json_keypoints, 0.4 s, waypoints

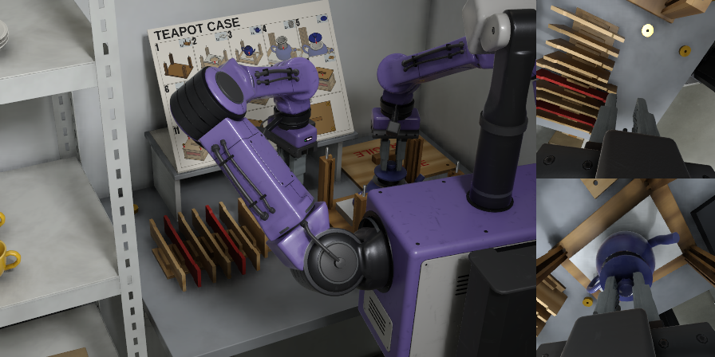R 552 -78 153, 0 0 -100, -29 -96 0, 21. L 471 173 212, 0 0 -100, -93 -36 0, 24. Base. Camera -891 627 1133, 81 -24 -54, -28 -96 1
{"right": {"points": [552.4, -78.1, 273.2, 558.3, -58.6, 153.2, 546.5, -97.5, 153.2]}, "left": {"points": [471.5, 173.5, 331.8, 451.0, 165.3, 211.9, 491.6, 180.8, 211.7]}, "base": [0.0, 0.0, 0.000]}

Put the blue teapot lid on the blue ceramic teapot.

{"right": {"points": [552.8, -76.8, 262.5, 557.6, -61.2, 142.5, 548.2, -92.4, 142.5]}, "left": {"points": [472.1, 172.7, 331.5, 451.5, 164.7, 211.6, 492.1, 180.3, 211.4]}, "base": [0.0, 0.0, -0.001]}
